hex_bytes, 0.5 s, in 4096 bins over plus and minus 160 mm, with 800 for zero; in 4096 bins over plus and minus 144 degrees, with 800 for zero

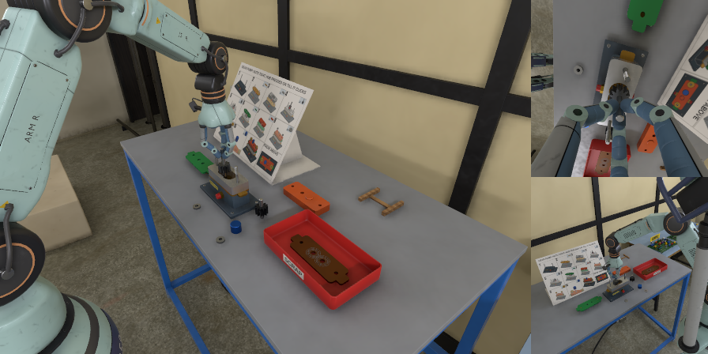R -136 430 814, 2 100 1, 94 -2 34, 4, tips 0 -9 146, 9 5 146, -10 5 146. Base. Camera 568, -2 53 85, 100 4 0

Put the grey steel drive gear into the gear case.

800800830800800800FFF800800800800800800800800800800800800
